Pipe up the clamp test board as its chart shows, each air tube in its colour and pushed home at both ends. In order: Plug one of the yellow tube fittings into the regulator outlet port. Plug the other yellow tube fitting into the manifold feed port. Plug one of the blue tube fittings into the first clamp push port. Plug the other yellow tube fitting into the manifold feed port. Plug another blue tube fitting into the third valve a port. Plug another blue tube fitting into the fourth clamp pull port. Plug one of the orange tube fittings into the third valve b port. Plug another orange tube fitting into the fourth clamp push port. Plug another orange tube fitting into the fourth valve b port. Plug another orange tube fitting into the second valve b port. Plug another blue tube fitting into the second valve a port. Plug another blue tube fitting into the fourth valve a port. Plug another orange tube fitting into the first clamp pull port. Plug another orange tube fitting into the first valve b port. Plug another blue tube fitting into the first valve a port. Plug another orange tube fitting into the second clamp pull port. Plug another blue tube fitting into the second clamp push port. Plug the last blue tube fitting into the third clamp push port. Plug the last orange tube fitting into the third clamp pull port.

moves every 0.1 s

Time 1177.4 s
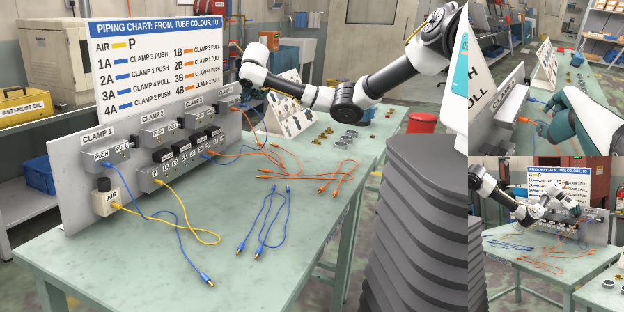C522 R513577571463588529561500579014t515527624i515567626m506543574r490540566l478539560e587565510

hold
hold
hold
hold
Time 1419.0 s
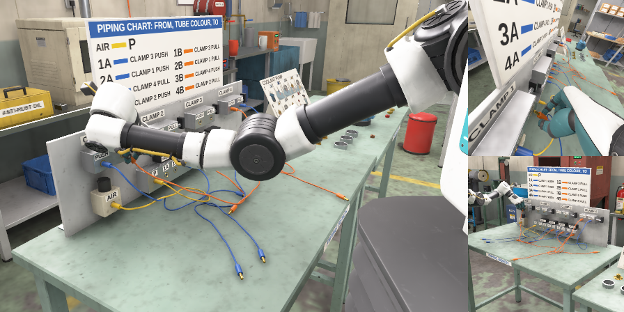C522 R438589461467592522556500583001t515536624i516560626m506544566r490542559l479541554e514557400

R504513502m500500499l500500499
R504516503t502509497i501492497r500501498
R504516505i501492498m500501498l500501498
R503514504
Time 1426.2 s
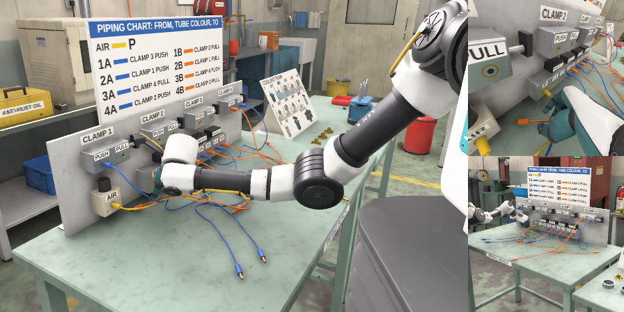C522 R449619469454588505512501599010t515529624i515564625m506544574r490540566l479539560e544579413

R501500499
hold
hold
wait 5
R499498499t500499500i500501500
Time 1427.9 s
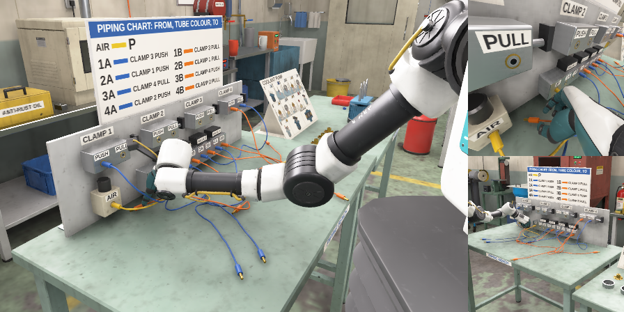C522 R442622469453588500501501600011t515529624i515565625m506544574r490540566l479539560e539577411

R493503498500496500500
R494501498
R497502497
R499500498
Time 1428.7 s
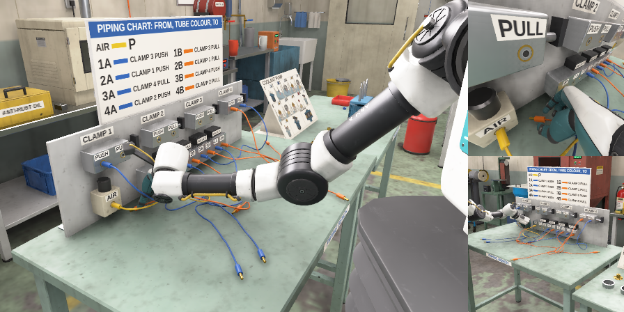C522 R439625468453588498497501600011t515529624i515565625m506544574r490540566l479539560e536575410

R497504499
R498504499
R500503499
R501501499
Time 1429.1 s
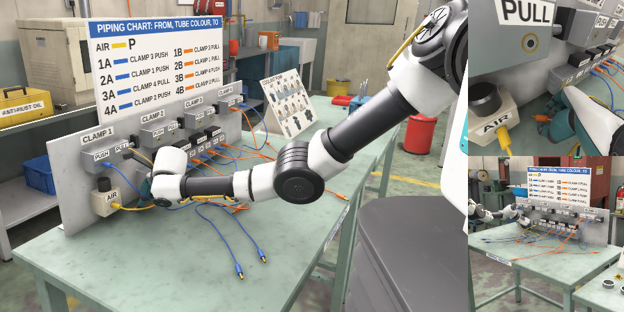C522 R438627468453588497496501600011t515529624i515565625m506544574r490540566l479539560e534574410

R501499499
hold
hold
Rt500504500i500496500
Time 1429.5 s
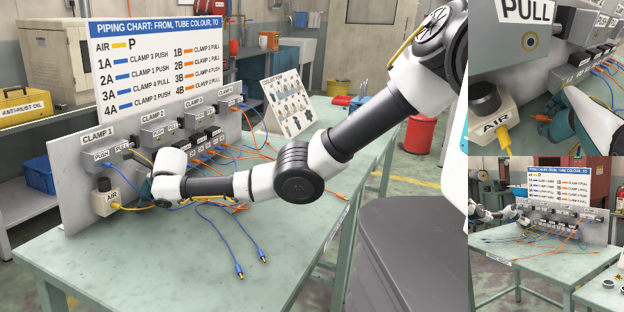C522 R438627468453588497496501600011t515529624i515565625m506544574r490540566l479539560e534574410

hold
Rt500504500i500495500
Rt500503500i500495500
Rt500503500i501495500
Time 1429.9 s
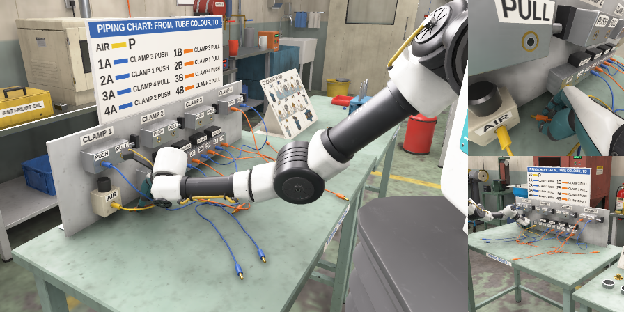C522 R438627468453588497496501600003t515533624i516559626m506544574r490540566l479539560e534574410

Rt500503500i501495500
Rt500501500i500498500
Rt500504499i500495498r500500499l500500499
Rt500508498i501491497m500500497r500500497l500500497
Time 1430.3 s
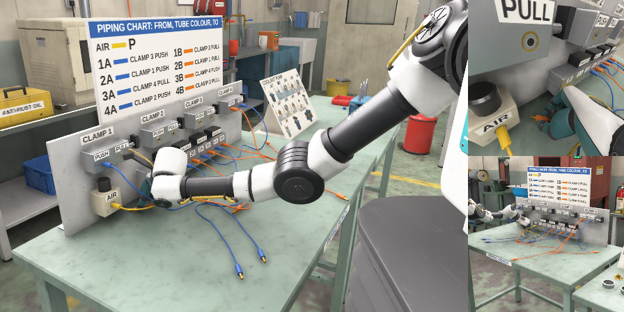C522 R438627468453588497496501600001t515534624i516557625m506544574r490540566l479539559e534574410

Rt501508498
Rt501508498m500500497r500500497l501500497
Rm500500497r500500497l501501497
Ri501492497m500500497
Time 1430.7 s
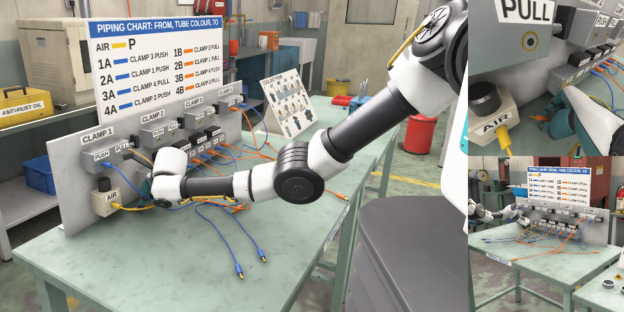C522 R438627468453588497496501600001t515534624i516556625m506544570r490540562l479540555e534574410

Rt501509497m500500497r500500497l500500498
Rm500500497r500501497l500500498
Ri501492497m500500497l500500498
Ri502491497m500500497r500501497l500501498
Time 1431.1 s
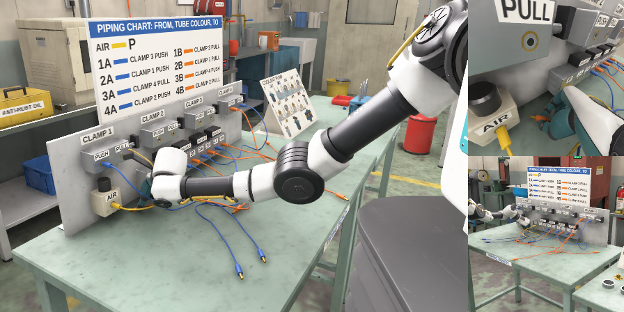C522 R438627468453588497496501600000t515535624i516556625m506544566r490541559l479540553e534574410

Rm500500497
Ri502490497m500500497r500501498l500501499
Rt501510497l500501499
Rr500501499
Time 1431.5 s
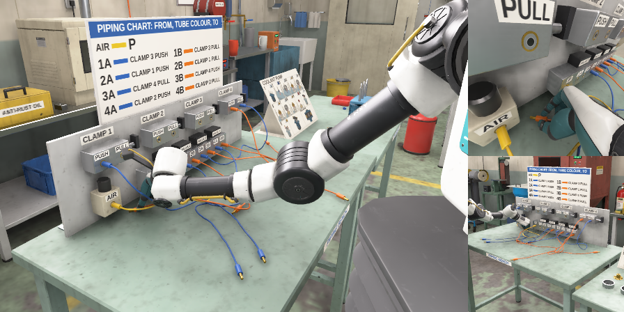C522 R438627468453588497496501600000t515535624i517556626m506545563r490542557l479541551e534574410

Ri501490496r500501499
Rt501511497i501489496
hold
Rt501510497i501491496r499500500
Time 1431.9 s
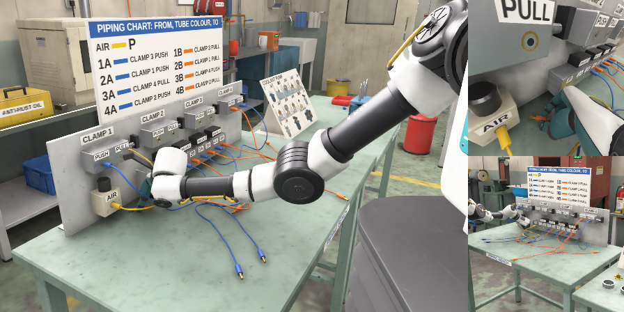C522 R438627468453588497496501600000t515535624i516555625m506545563r490543556l478541551e534574410

Rt501504498i501497498m500500502r500499502l500500503
Rt500498500i499505500m500499508r500498505l501498507
Rt500496500i499507500m500499510r500498509
Ri499507501l500499503
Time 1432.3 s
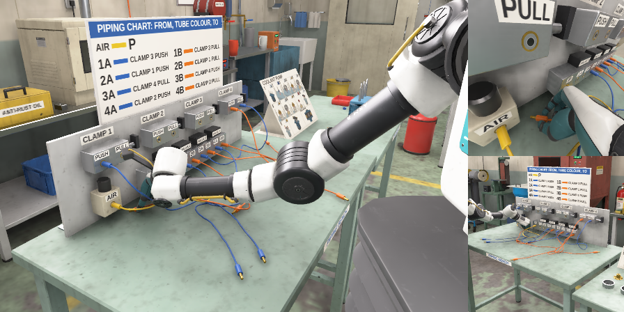C522 R438627468453588497496501600005t515532624i516561625m506543572r490540563l479539557e534574410

Ri499504500m500500504l500500502
Ri500501500r500500502l500500502
hold
R502498498
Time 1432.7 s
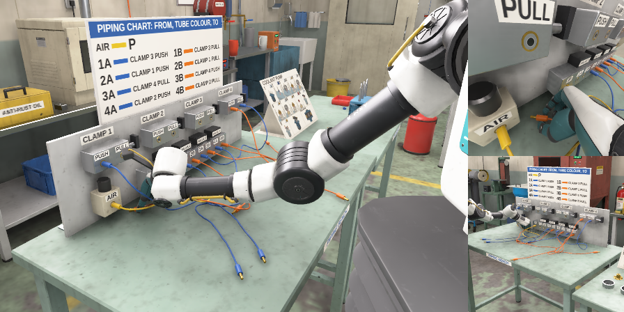C522 R438627468453588497496501600007t515531624i515563625m506543574r490540566l479539559e534574410

hold
R501499498
R500499499
hold
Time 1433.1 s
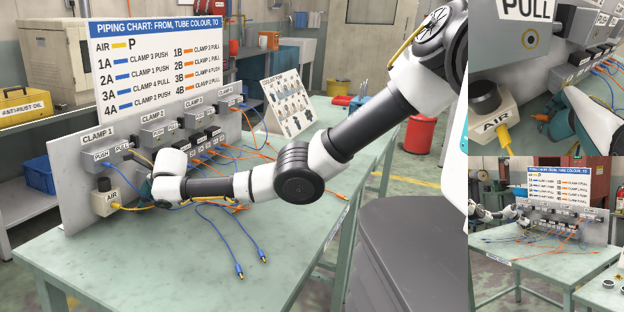C522 R438628468453588497496501600007t515531624i515563625m506543574r490540566l479539559e534574409

hold
hold
R501499499
R501500499
hold
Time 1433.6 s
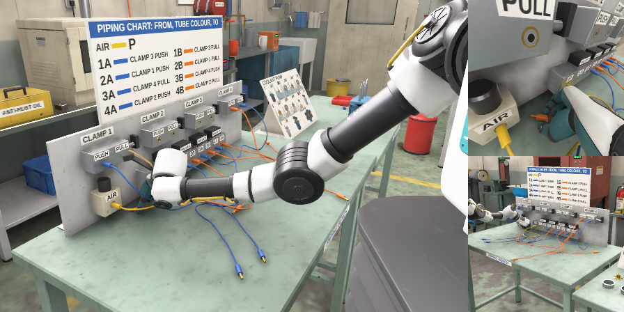C522 R438628468453588497496501600007t515531624i515563625m506543574r490540566l479539559e534574409

hold
hold
Rt500504500i500496500
hold
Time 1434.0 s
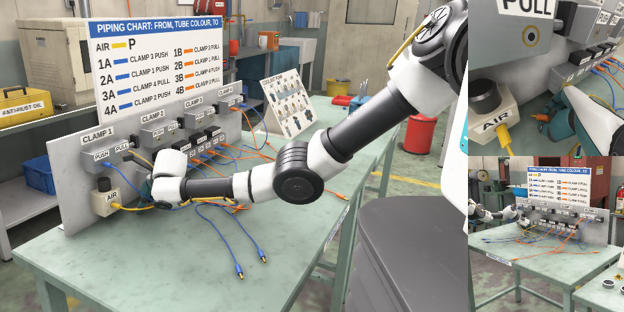C522 R438628468453588497496501600006t515531624i515562625m506543574r490540566l479539559e534574409

Rt500504500i500495500
Rt500504500i500495500
Rt500499500i500499500
Rt501505499i501494498r500500499
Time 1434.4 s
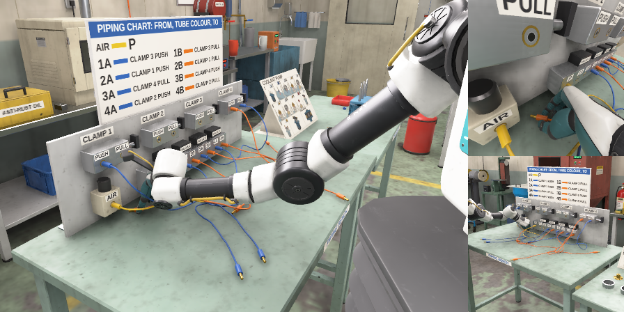C522 R438628468453588497496501600002t515534625i516559626m506543574r490540566l479539559e534574409

Rt501511497i502489496m500500497r500500497l500500498
Rt501515496i502486495
Rm500500497r500500497l501500497
Rm500500497r500500497
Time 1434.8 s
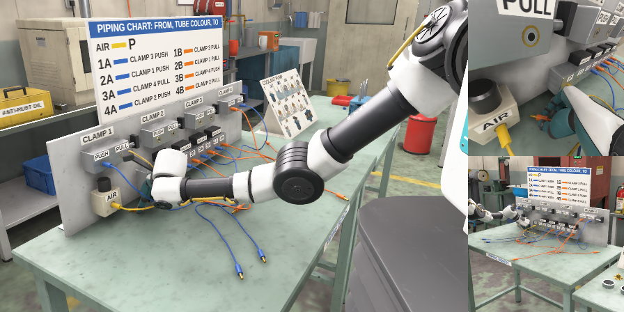C522 R438628468453588497496501600000t515535624i516557625m507543571r490540563l479539557e534574409

Rm500500497l501501498
Rm500500497r500500497l500500498
hold
Rm500500497r500501497l500500498
hold
Rm500500497r500501498l500501498
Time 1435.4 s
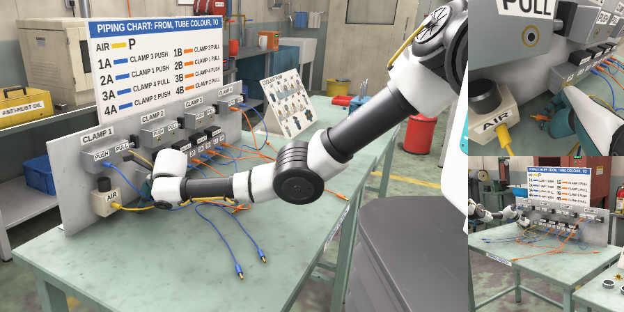C522 R438628468453588497496501600000t515535624i516557625m507544566r490541559l479540554e534574409

hold
Rm500501498r500501498l500501498
hold
hold
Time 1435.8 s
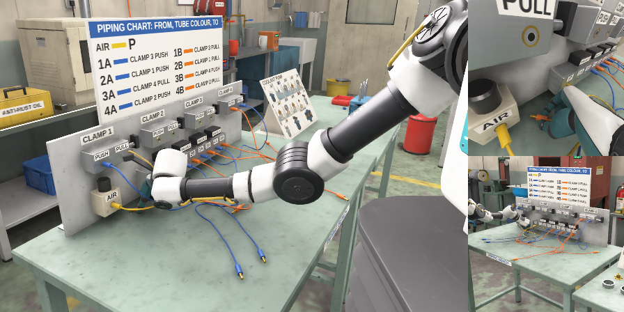C522 R438628468453588497496501600000t515535624i516557625m507545564r490542557l478541551e534574409

R501497499m500500499r499501499l500501499
R501496499
R501494499
R501492499
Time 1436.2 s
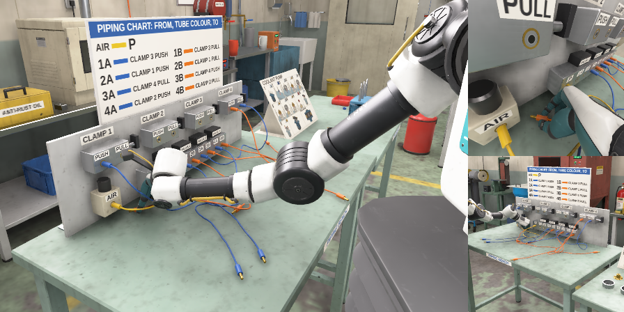C522 R438628468453588497496501600000t514535624i516557625m507545563r490542556l478542551e534574409

R502490499
R504488500
R507484499
R509480498
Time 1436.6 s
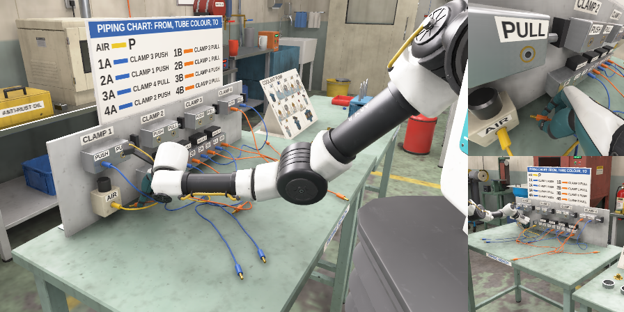C522 R439623468453588498496501600000t514535624i516557625m507545563r490542556l478542551e536576411

R510478496500502501500
R511478496500504501500
R510479496501506501500
R509479495501509501500
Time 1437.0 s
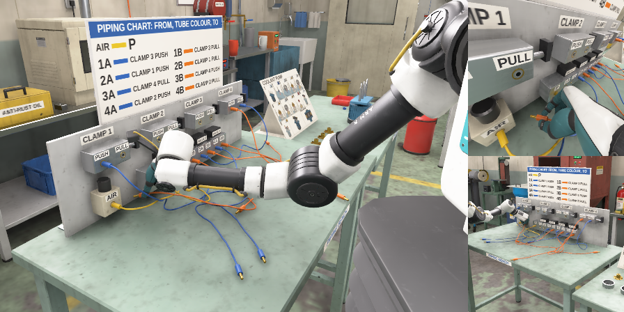C522 R443615467452588500501500600000t514535624i516557625m507545563r489542556l478542551e541578412

R507480494500511502500
R507480494500511502500
R507481495501511502500
R506482494501511502500
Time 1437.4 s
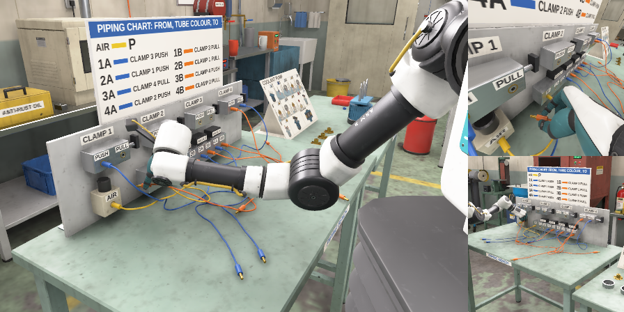C522 R445608465450586509517500599000t514535624i516557625m507545563r489542556l478542551e541579411

R505483494500511502500
R504483493500511501500
R503483494501511501500
R502482494501512502500
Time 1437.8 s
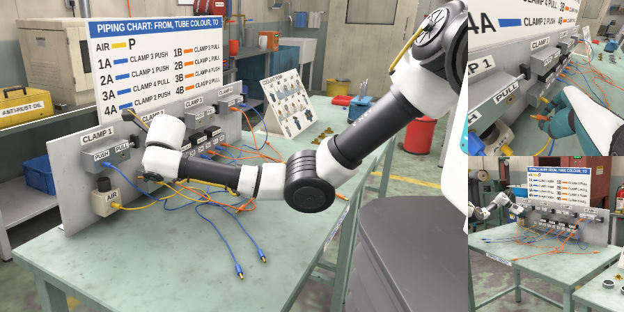C522 R447601464450585517532500595000t514535624i516557625m507545563r489542556l478542551e538578407

R502482493500512502500
R502482492500511502500
R500481491501510502500
R499478491501510501500
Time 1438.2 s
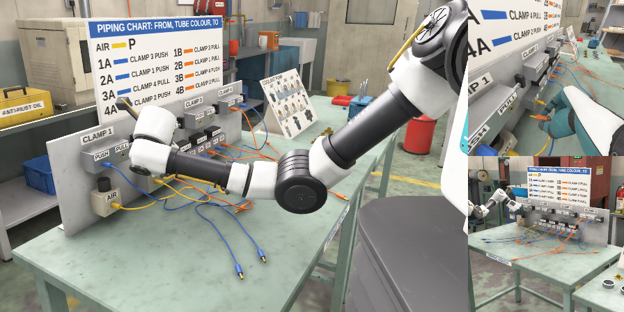C522 R447595461451583525547501588000t514535624i516557625m507545563r489542556l478542551e533576404

R496479491500508501500
R494482492500504501500
R493487495
R493491498
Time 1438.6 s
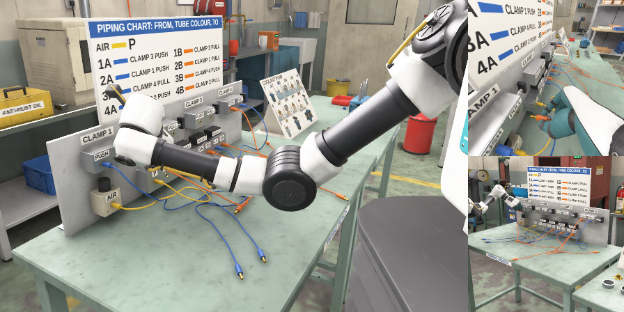C522 R445588458452583529553501585000t514536624i516557625m507545563r490542556l478542551e527573401

R494495499
R496496500
hold
hold
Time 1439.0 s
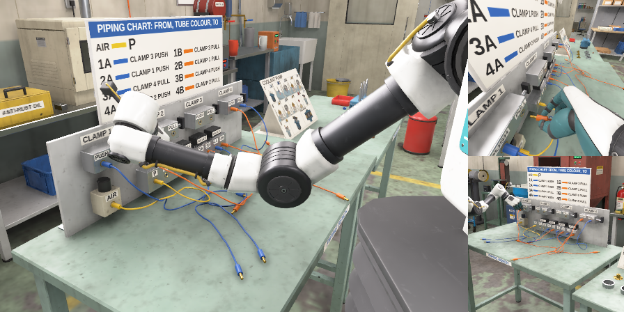C522 R443587459452583529553501585000t514536624i516557625m507545563r489542556l478542551e525571401

R501498499
hold
R501498499500501500500
hold
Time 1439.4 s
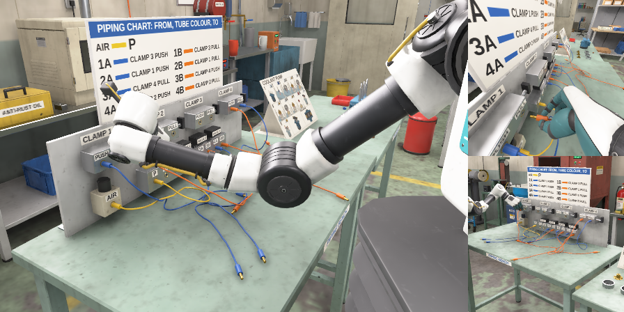C522 R443587459452583529553501585000t514536624i516557625m507545563r489542556l478542551e525571401

hold
hold
Rt503513496r500501500
hold
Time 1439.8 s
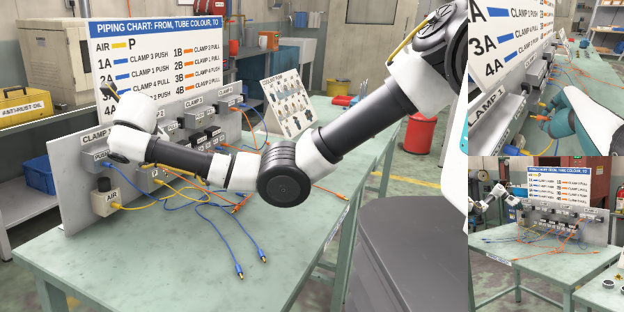C522 R443587459453583529554501584000t514536624i516557625m507545563r490543556l478542551e525571400

hold
hold
hold
hold
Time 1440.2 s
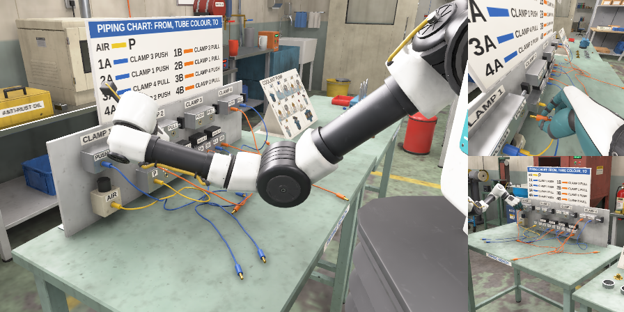C522 R443587459453583529554501584000t514536624i516557625m507545563r490543556l478542551e525571400

hold
hold
hold
hold
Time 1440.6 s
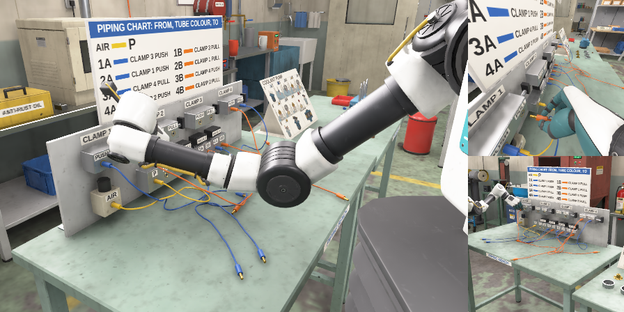C522 R443587459453583529554501584000t514536624i516557625m507545563r490543556l478542551e525571400

hold
hold
hold
hold
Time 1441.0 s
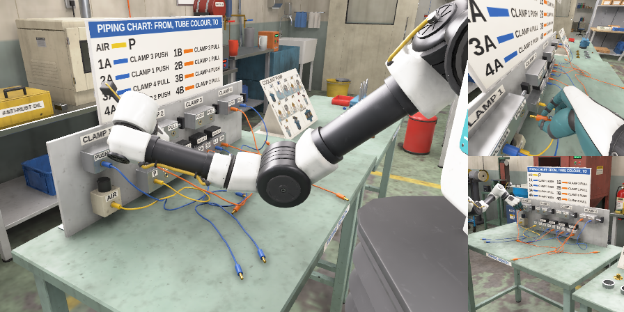C522 R443587459453583529554501584000t514536624i516557625m507545563r490543556l478542551e525571400

hold
hold
hold
hold
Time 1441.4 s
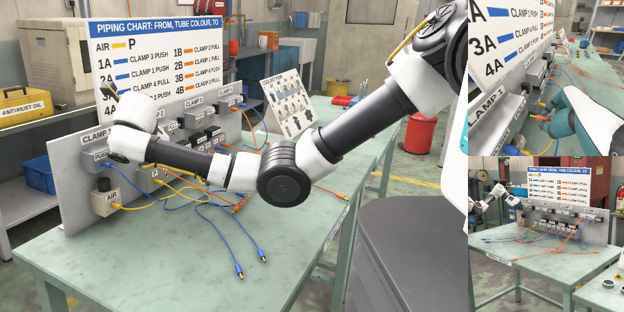C522 R443587459453583529554501584000t514536624i516557625m507545563r490543556l478542551e525571400

hold
hold
hold
hold
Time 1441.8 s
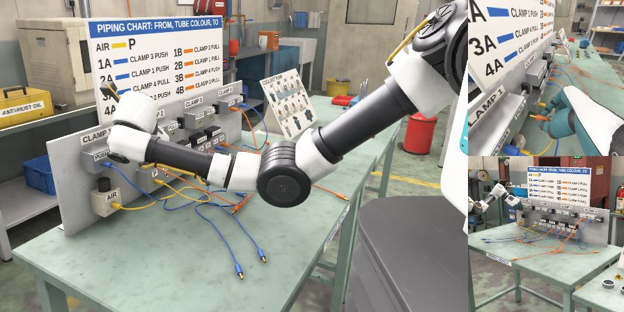C522 R443587459453583529554501584000t514536624i516556625m507545563r490543556l478542551e525571400

hold
hold
hold
hold
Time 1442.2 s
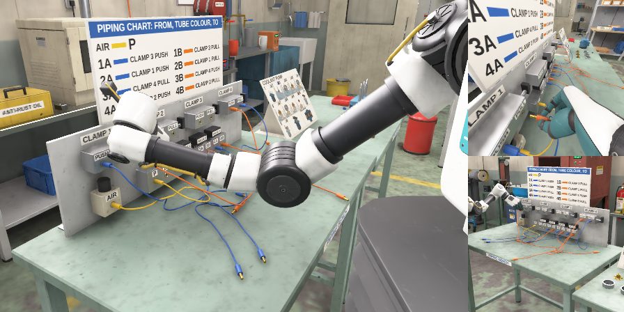C522 R443587459453583529554501584000t514536624i516556625m507545563r490543556l478542551e525571400

hold
Rt501509497
hold
Rt500501501i500501502m499499511r500497510l501497509
